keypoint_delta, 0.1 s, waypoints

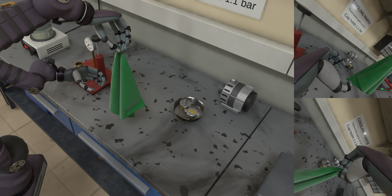R -89 423 691, 43 90 -10, 52 -16 84, 0, tips 16 36 140, 21 48 142, 4 43 141, -13 43 136, -28 45 121. L -210 661 791, 79 26 -56, -58 1 -82, 52, tips 15 -9 139, 21 -75 140, 3 -76 141, -13 -76 136, -28 -79 121. Camera 856, 0 68 73, 100 0 0

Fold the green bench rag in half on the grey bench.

R501500500498500500498500500t501512496i498490496m500497499 L501499500501502503496501495t500501500i500500500m500500500
